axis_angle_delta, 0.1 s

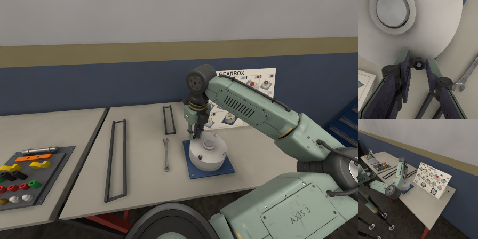R 568 -123 96, 0 0 -100, -37 93 0, 21. Base. Head -8 42. Camera 239 -12 490, 73 -10 -67, -14 -99 0

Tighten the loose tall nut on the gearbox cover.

position: 0.0 -0.1 0.0; rotation: 0.00 0.00 -1.00 9.5; gripper: 0.0
base: 0.0 0.0 0.0
